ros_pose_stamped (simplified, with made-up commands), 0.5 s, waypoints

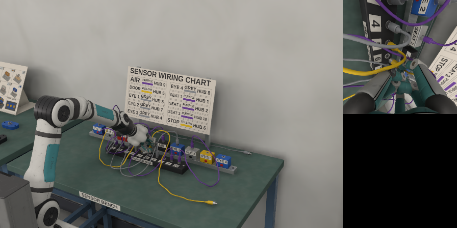R 728 -14 86, 67 -12 -73, 47 -69 55, 24, tips 0 23 109, 6 1 142, -16 -18 82, -7 11 145, -23 -8 147. Base. Camera -739 -1058 1034, 78 48 -40, 52 -85 -3
pose: {position: {x: 0.7279, y: -0.0137, z: 0.0864}, orientation: {x: 0.865, y: 0.343, z: 0.309, w: 0.194}}
gripper: {position: 0.0240}
thumb: {thumb_x: 0.0000, thumb_y: 0.0232, thumb_z: 0.1093}
index: {index_x: 0.0063, index_y: 0.0009, index_z: 0.1417}
middle: {middle_x: -0.0156, middle_y: -0.0182, middle_z: 0.0818}
ring: {ring_x: -0.0067, ring_y: 0.0108, ring_z: 0.1450}
little: {little_x: -0.0235, little_y: -0.0078, little_z: 0.1468}
base: {forward: 0.0000, left: 0.0000, turn_left: 0.000}

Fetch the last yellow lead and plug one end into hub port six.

pose: {position: {x: 0.7217, y: -0.0132, z: 0.0888}, orientation: {x: 0.787, y: 0.408, z: 0.412, w: 0.210}}
gripper: {position: 0.0213}
thumb: {thumb_x: 0.0000, thumb_y: 0.0278, thumb_z: 0.1002}
index: {index_x: 0.0000, index_y: 0.0043, index_z: 0.1368}
middle: {middle_x: -0.0126, middle_y: -0.0167, middle_z: 0.0932}
ring: {ring_x: -0.0010, ring_y: 0.0058, ring_z: 0.1406}
little: {little_x: -0.0237, little_y: -0.0076, little_z: 0.1468}
base: {forward: 0.0001, left: 0.0000, turn_left: 0.000}
